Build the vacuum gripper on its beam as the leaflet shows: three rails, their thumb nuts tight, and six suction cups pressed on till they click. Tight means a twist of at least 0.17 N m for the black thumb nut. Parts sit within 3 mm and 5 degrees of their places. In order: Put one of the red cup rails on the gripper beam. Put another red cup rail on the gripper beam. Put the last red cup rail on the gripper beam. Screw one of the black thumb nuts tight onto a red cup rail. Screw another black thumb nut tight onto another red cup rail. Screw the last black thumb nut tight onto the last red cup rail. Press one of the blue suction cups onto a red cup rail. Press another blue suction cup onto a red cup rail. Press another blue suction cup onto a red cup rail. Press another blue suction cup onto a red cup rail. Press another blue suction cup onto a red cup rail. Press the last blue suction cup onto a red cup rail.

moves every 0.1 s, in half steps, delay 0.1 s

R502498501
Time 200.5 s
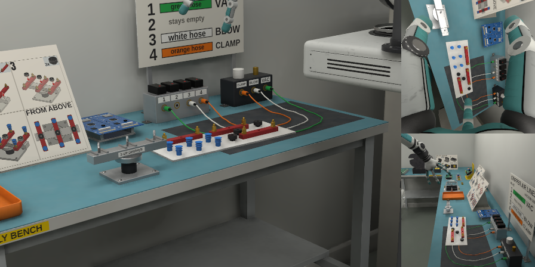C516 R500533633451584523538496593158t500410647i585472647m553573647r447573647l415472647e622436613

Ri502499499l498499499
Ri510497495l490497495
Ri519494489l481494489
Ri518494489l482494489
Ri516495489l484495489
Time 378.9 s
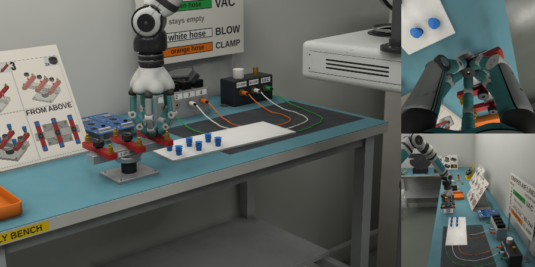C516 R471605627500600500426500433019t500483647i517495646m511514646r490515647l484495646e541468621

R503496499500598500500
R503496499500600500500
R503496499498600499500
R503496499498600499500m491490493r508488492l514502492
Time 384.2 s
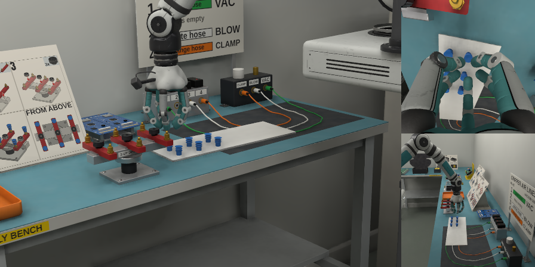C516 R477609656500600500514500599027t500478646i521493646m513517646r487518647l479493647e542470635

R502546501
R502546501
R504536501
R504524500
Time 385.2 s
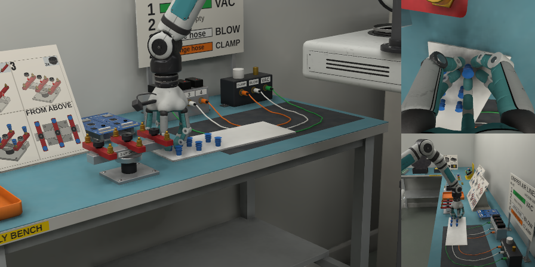C516 R477623656500600500515500599027t500478646i521493646m513517646r487518647l479493647e537479637

Rt500505500i496502500m497496500r503495500l505502500
Rt500506500i494502500m496495500r503495500l506502500
Rt500506500i494502500m496495500r504495500l506502500
Rt500505500i495502500m496495500r504495500l506502500
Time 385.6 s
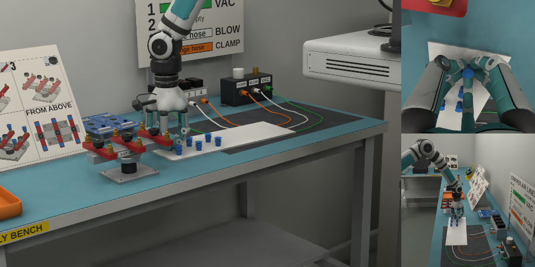C516 R477623656500600500515500599017t500484647i517495647m510514647r490513647l484495647e537479637

Rt500503499i497501499m498497498r502497498l504501498
Rt500508495i490503494m493490493r507491493l511504493
Rt500513491i482506488m489484487r511484487l519506487
Rt500516490i479507485m486481485r514481485l522507484
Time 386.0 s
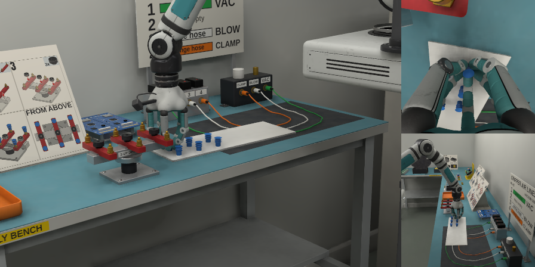C516 R477622656500600500515500599013t500486647i514495647m509512648r491512648l486495648e537479637

Rt500514491r513482486
Rt500513492
Rm488483487r512483487l520508487
Ri481507487
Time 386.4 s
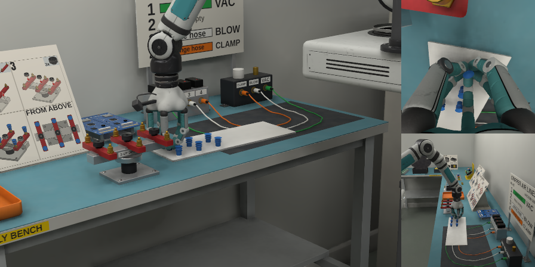C516 R477623656500600500515500599009t500488646i513495646m508511646r493510646l488495646e537479637

hold
R502490501r512482486l521508486
R502478501
R503456499
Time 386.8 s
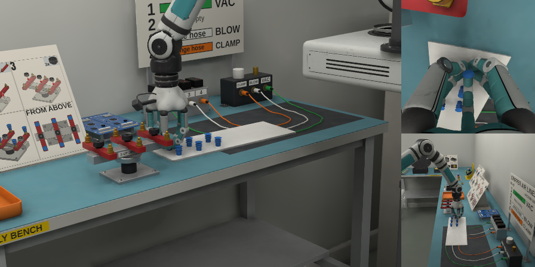C516 R477622656500600500515500599011t500487646i513495646m508511647r492511647l487495647e537479637

R502432494
R494418476500496500500
R482414451500494500500
R469422422500492500500
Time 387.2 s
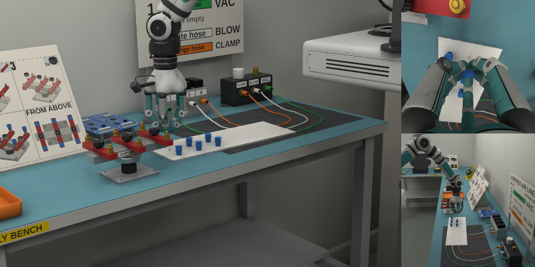C516 R476609654500600500513500599011t500487646i513495646m508512647r492511647l487495647e542470634

R459438402498490499500
R455456392498490499500
R452468386500492500500
R453478385500492500500
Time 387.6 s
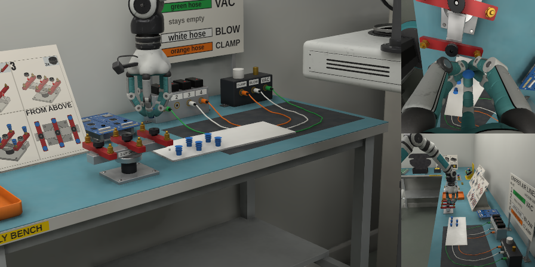C516 R467595634500600500507500600011t500487646i513495646m508512647r492511647l487495647e544465623

R453488385498490499500
R454496389497490501500
R457504397499492502500
R467506415
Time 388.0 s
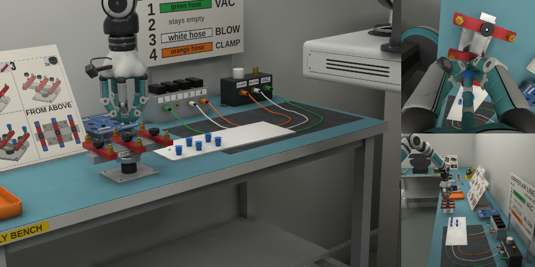C516 R456592608500600500500500600011t500487646i513495646m508512647r492511647l487495647e539470611

R477508440500498500500
R488506468
R498502489
R503498497497500501500i481508487m488481485r511481485l521509485
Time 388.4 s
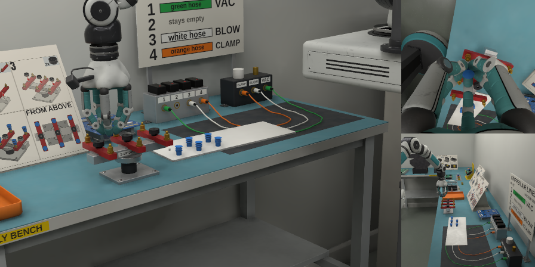C516 R450594594500600501497499600011t500487646i513495646m508512647r492511647l487495647e535477605

hold
hold
R502510501501498503500
R501522503503498503500
